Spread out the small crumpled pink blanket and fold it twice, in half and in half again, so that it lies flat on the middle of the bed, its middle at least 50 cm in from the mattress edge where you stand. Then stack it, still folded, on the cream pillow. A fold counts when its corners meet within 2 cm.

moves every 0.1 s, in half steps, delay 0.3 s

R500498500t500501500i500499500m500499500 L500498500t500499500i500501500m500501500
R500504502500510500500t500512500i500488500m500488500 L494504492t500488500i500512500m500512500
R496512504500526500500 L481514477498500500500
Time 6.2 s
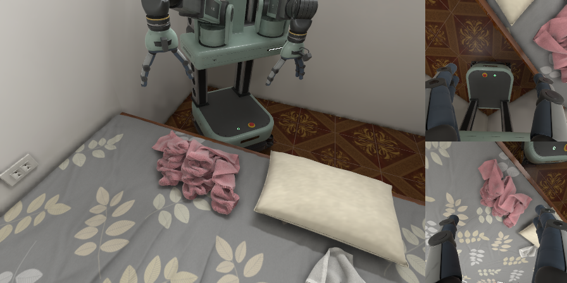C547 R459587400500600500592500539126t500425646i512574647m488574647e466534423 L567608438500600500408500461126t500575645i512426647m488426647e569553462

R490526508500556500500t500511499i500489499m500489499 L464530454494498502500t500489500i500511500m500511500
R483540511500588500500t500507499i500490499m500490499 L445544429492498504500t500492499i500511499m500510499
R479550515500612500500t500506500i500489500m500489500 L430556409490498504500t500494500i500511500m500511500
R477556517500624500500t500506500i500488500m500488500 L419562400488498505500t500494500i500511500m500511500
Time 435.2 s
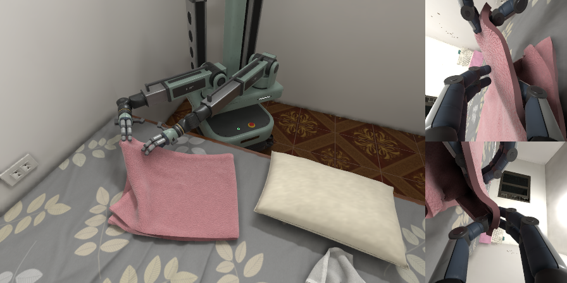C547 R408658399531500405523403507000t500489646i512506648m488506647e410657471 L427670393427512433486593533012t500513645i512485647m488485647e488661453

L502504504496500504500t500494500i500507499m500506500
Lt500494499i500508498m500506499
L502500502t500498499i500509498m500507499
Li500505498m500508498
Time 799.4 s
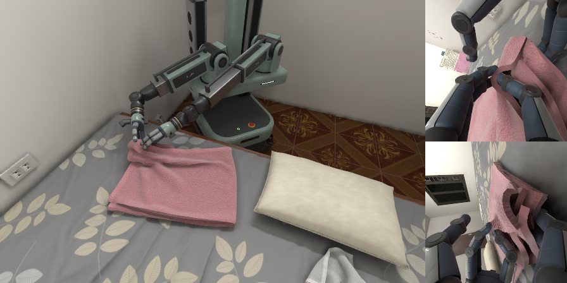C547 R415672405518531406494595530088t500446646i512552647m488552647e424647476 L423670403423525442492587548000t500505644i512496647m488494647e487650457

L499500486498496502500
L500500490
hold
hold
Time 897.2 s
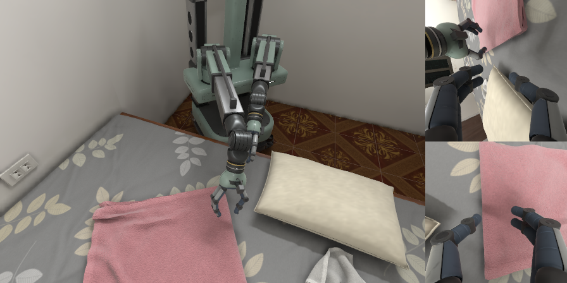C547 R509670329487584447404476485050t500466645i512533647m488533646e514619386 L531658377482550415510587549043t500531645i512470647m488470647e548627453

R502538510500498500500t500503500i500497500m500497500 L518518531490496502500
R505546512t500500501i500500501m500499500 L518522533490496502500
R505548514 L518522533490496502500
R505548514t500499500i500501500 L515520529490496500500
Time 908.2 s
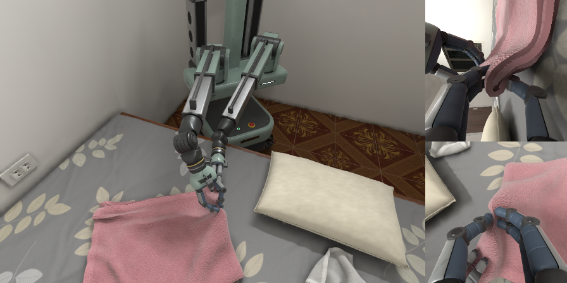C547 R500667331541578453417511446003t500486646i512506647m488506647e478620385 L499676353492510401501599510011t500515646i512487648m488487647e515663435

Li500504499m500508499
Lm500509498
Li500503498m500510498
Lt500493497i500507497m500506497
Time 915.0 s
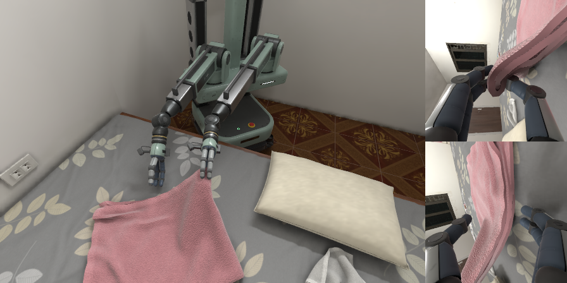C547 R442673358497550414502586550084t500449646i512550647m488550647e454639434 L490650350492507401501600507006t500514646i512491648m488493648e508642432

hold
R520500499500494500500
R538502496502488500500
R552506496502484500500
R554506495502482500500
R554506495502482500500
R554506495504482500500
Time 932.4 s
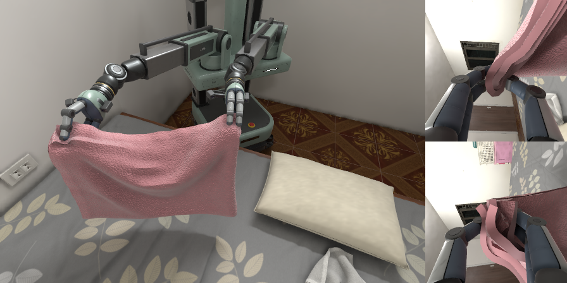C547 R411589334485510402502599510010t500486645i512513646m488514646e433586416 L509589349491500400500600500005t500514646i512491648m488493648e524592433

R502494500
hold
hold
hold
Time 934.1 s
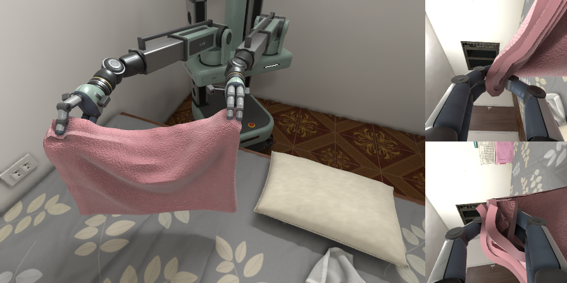C547 R411585334485510402502599510010t500486645i512513646m488514646e433582416 L509585350491500400500600500005t500514646i512491648m488493648e524587433

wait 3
R510494504496502502500 L512494499
R518492505 L522490499
R532488508492502502500 L536486498498498500500
R543486510490502502500 L544484498
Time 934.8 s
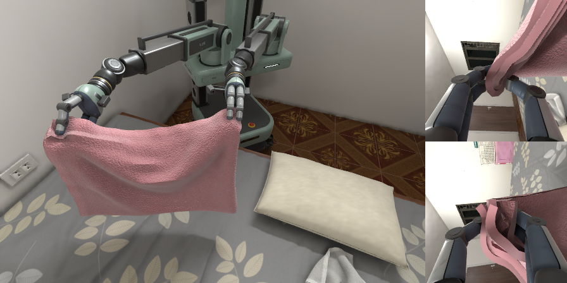C547 R411585334484510402502600510010t500486645i512513646m488514646e433582416 L509585349491500400500600500005t500514646i512491648m488493648e524587433

R555484511488504505500 L556484495498498500500
R561482513488504505500 L566482495498496500500
R571478515486504505500 L576478492
R579478516486504505500 L584476494498496500500
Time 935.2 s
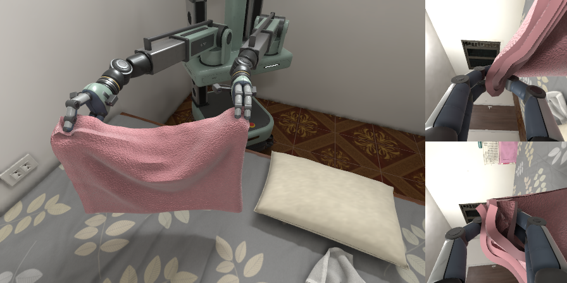C547 R418583336483505402500600505010t500486645i512513646m488514646e440583418 L516583349492500400500600499005t500514646i512491648m488493648e529586433

R589476520484506503500 L594474491498494500500
R595476521484508503500 L600474493
R601474525484508503500 L604472493498494500500
R605474525486508503500 L610472493498494500500
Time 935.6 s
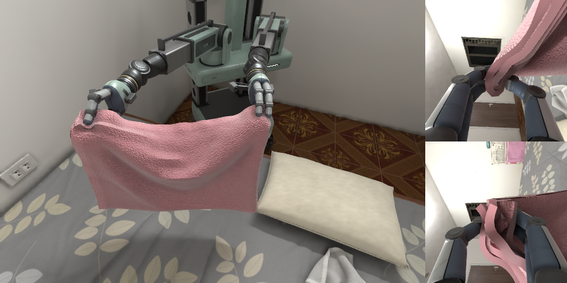C547 R430580338480497402498600497010t500486645i512513646m488514646e452585421 L529580347495499400500600499005t500514646i512491648m488493648e540584432

R605472527486506501500 L608474493498494500500
R603474525488506501500 L608476493498494500500
R607474527490508498500 L610476493498494500500
R616472528490508498500 L616474494498494500500
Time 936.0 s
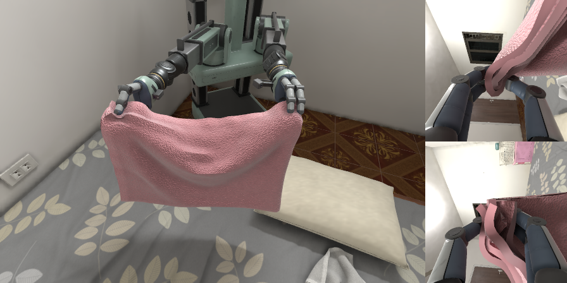C547 R445577342476489404496599490010t500486645i512513646m488514646e465586424 L545577346498498400500600498005t500514646i512491648m488493648e550581432

R624472532494508496500 L624474494498492500500
R626474536496508496500 L628476494498492500500
R628476538498506494500 L630478496496492500500
R628478538500506494500 L630478496496494500500
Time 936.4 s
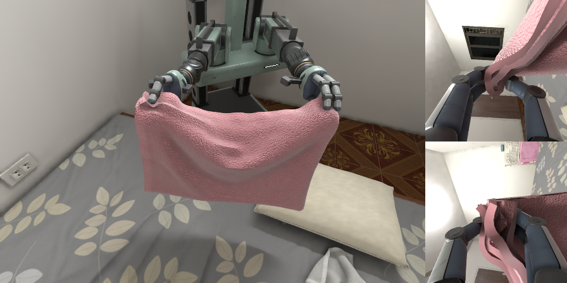C547 R464573346471484406496599484010t500486645i512512646m488514646e482586428 L564573345501498400500600498005t500514646i512491648m488493648e564579430

R630480538502504494500 L630478498498492500500
R628480538504504492500 L628480498498492500500
R628482540508504492500 L626482498498492500500
R626484540512502491500 L624486498498494498500
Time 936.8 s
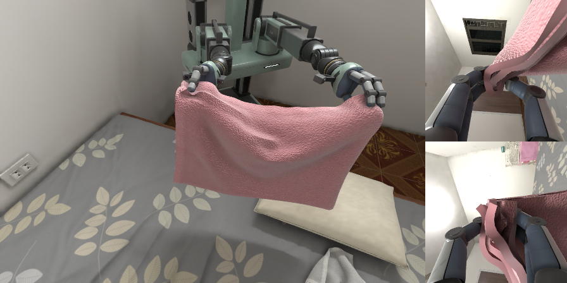C547 R489569353467485407499599484010t500486645i512512646m488514646e506583435 L589569343506496400500600496005t500514646i512491648m488493648e584576429

R624484540514502491500 L620488500498494498500
R620486540516500491500 L616488500496494500500
R616488538518500493500 L612490503496492500500
R612490539520498493500 L608492503
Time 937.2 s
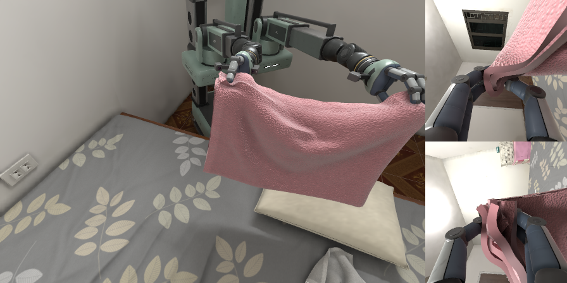C547 R508567359465491407503599489010t500486645i512513646m488514646e520579439 L608567343509496401500600496005t500514646i512491648m488493648e596574428

R608490537522498493500 L602494503498494500500
R602490537522496495500 L596494501498494500500
R596492535522496497500 L590494502498494500500
R590494534522496497500 L584496504498494500500
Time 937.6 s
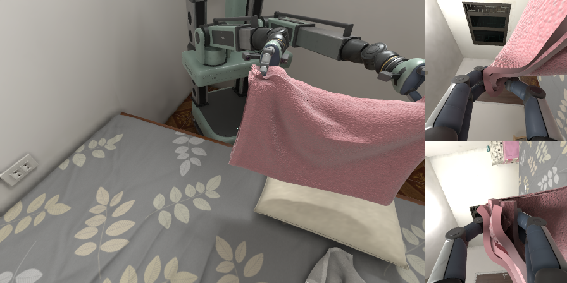C547 R530566367465504407508600501010t500487645i512513646m488515646e540571445 L629566343513494401501600494005t500514646i512491648m488493648e614574427

R582494530522496497500 L576496504498494500500
R573494527522496499500 L568496505
R563494523520496499500 L560496503498496498500
R555496521518496499500 L550498504
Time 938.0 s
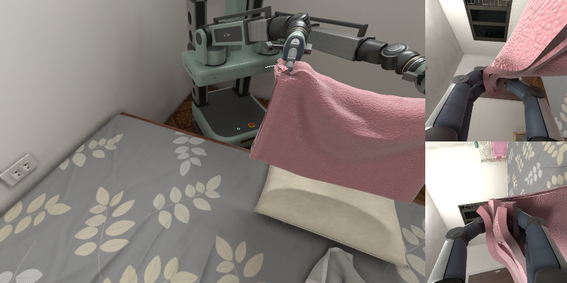C547 R546566372467517407510598514010t500487644i512513646m488515646e553564448 L644566343516493402501600493005t500514646i512491648m488493648e625574427

R545496518514496499500 L542498502500496500500
R537496514512496501500 L532498502
R523496511 L520496501
R512498505504498500500
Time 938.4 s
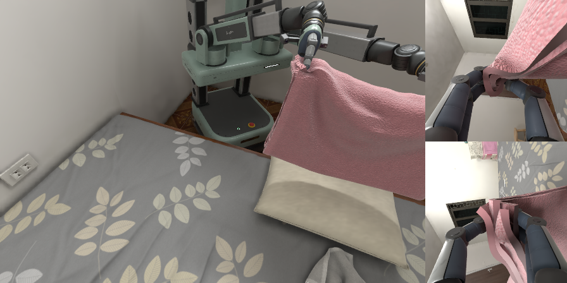C547 R557566376469527409510596526010t500488644i512513646m488515646e560558449 L654566344518493402501600493005t500514646i512491648m488493648e633574426

L504496502
hold
hold
R498496502
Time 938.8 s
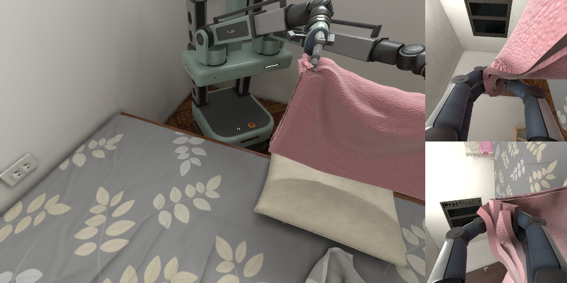C547 R560566377470530410509595529010t500488644i512513646m488515646e563557450 L656566344519493402501600493005t500514646i512491648m488493648e635574426

hold
hold
hold
L498496500
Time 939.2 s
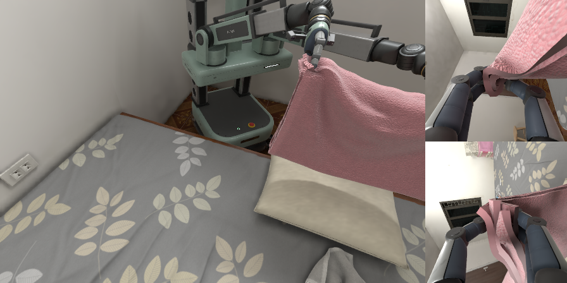C547 R560565377470530409509595529010t500488644i512513646m488515646e563556450 L656566344519493402501600493005t500514646i512491648m488493648e635574426

hold
hold
hold
hold
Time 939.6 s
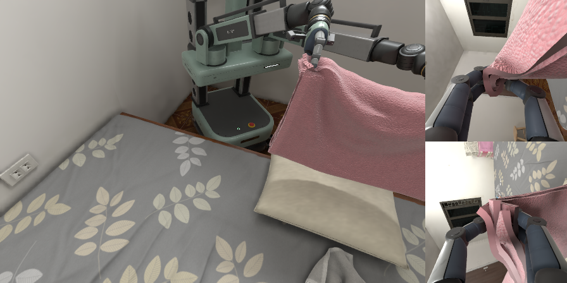C547 R560565377470530409509595529010t500488644i512513646m488515646e563556450 L656566344519493402501600493005t500514646i512491648m488493648e635574426

hold
hold
hold
hold
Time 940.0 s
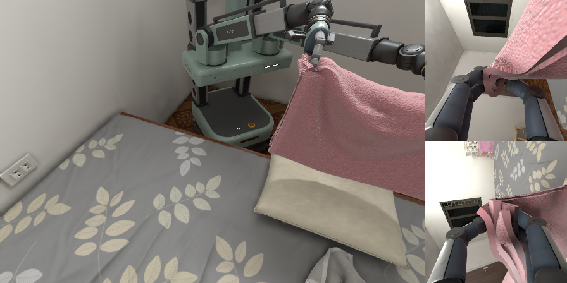C547 R560565377470530409509595529010t500488644i512513646m488515646e563556450 L656566344519493402501600493005t500514646i512491648m488493648e634574426

hold
hold
hold
hold
hold
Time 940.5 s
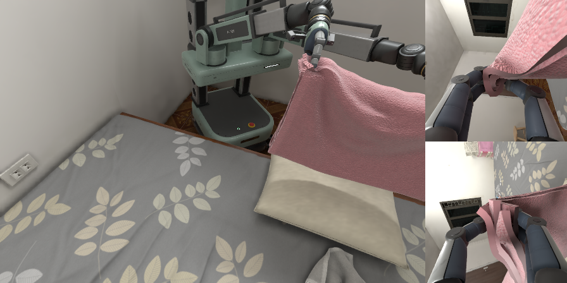C547 R560565377470530409509595529010t500488644i512513646m488515646e563556450 L656566344519493402501600493005t500514646i512491648m488493648e634574426

R505500520502500500500 L507500520500500500500
R540516616518496495500 L542514616512506501500
R579536726535492488500 L581536728528510505500
R607578811555486483500 L609578815542514506500
R608600829565482483500 L614604835548516506500
R580488748544486490500 L584490752530512505500
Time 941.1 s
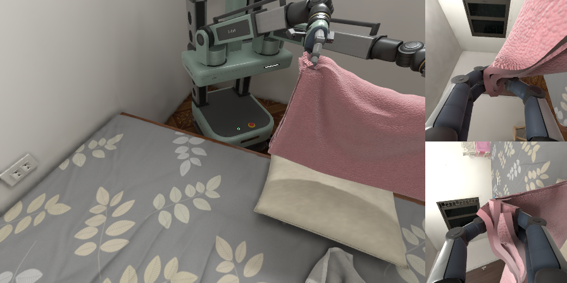C547 R566568393473539412511592537009t500488644i512513646m488516647e566555463 L662568360516499401500600499005t500514646i512491648m488493648e640573442

R538342632512492499500 L540344632502508502500i500511496
R480352449482506505500 L477350447482498499500
R426470289466514510500 L424468287474490495500
R388586177459518512500 L386586175472486495500
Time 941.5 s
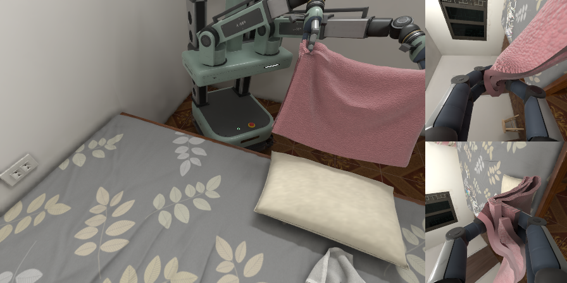C547 R580574436483561422513580559009t500488644i512514646m488516647e570553490 L677574403509518402498598517005t500514646i512491647m488493648e653573477

R377624148455516512500 L375626146472484495500
R401582234462510510500 L399586233476486495500
R439538351476504507500 L439544349484490497500
R473612443492500502500i500493498 L473614445506496502500
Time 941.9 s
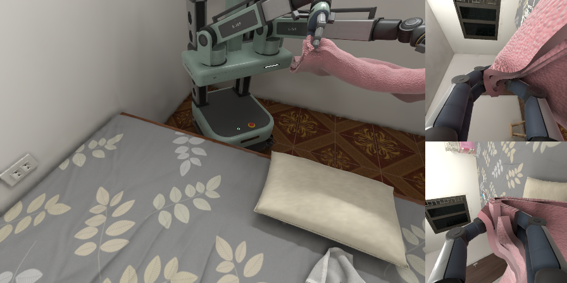C547 R567571394473541413512591540009t500488644i512513646m488515646e566556462 L663571361515501401500600501005t500514646i512491648m488493648e642574443

R489744483506498498500 L491744486530502507500
R500856508516498495500 L502854510548508508500
R510882532520498493500 L511878529553510509500
R510782538516500493500 L514778535540508506500
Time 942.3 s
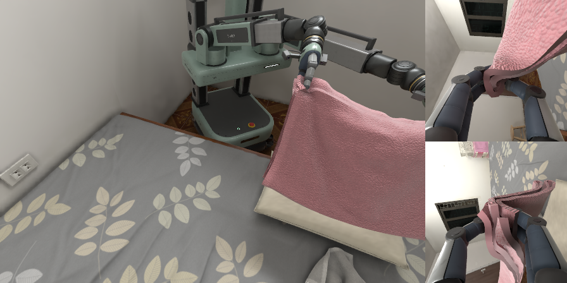C547 R559585375470533410510594531009t500487644i512513646m488515646e562567448 L656585342519498402500600498005t500514646i512491648m488493648e634584425

R503652526 L507650524
R501548512506500498500
R498510504t500507497
hold
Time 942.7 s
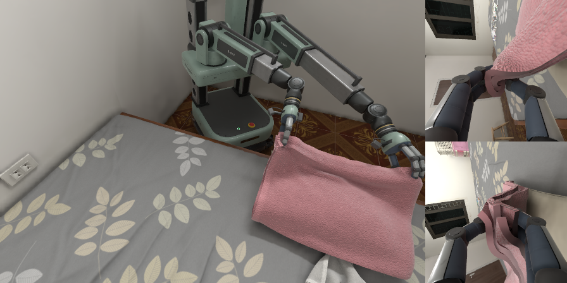C547 R560644379471541414513591539009t500488644i512513646m488515646e561614451 L657644346513525404496597525005t500514647i512492648m488494647e638624427

L500496500502500500500
R500498500502500500500 L500496500
hold
hold
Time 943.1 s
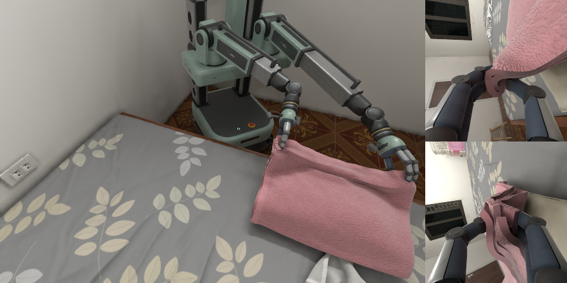C547 R560645380472543414513590541009t500488644i512513647m488515646e561615451 L657645346513527405496596527005t500515647i512492648m488494647e638624427

hold
hold
hold
hold
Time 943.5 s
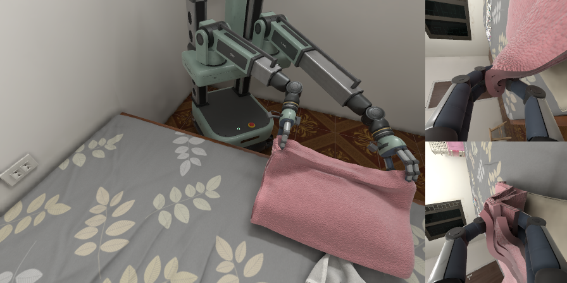C547 R560645380472544415513590542009t500488644i512513647m488515646e561615451 L657645346513527405496596527005t500515647i512492648m488494647e638624427

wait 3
R504506510496500500500 L504506510500502500500
R511516521494500502500 L509516520500504500500
R520528533490500502500 L516528531500506500500
R524536539486502505500 L520536537502508500500
R526546543484502505500 L522544539502510500500
R526552543484502505500 L522550539502510500500
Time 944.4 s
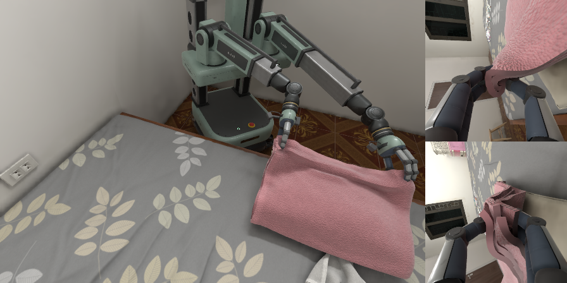C547 R562647382471541414512591540009t500488644i512513647m488515646e562616452 L658647348512527404497596527005t500515647i512492648m488494647e639625428

R524556541484502505500 L520552535502510500500
R524556537484500505500 L518554531502510500500
R519550529486500505500 L517550523
R515542521490500504500 L513542517500506500500
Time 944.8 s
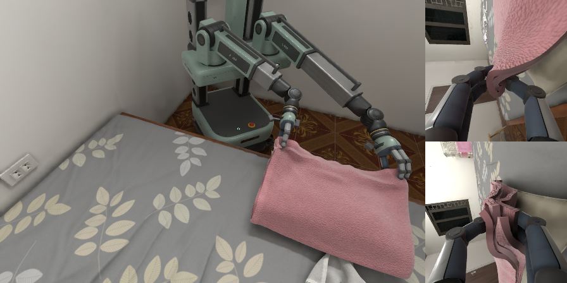C547 R566656390469531410510595530009t500488644i512513646m488515646e567629460 L662656355506528404498596528005t500515647i512492648m488494647e646633435

R509526514494502502500 L507526512
R504514508t500508497
hold
L500500502
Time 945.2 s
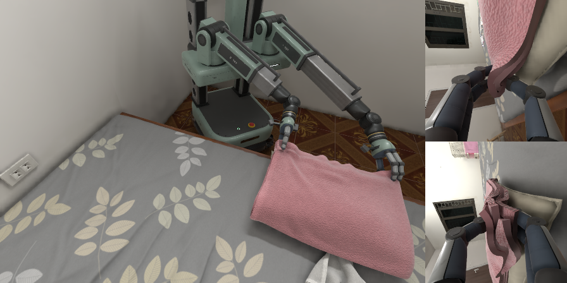C547 R569664394468524408507597523009t500487644i512513646m488514646e571639464 L664664359502528404499596528005t500515647i512492648m488494647e650639438

Rm500494498
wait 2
R504502504 L500502504502502500500
R508506506500502500500 L502508506
R512514509 L504514510502504500500
R514516509500504500500 L505518512502504500500
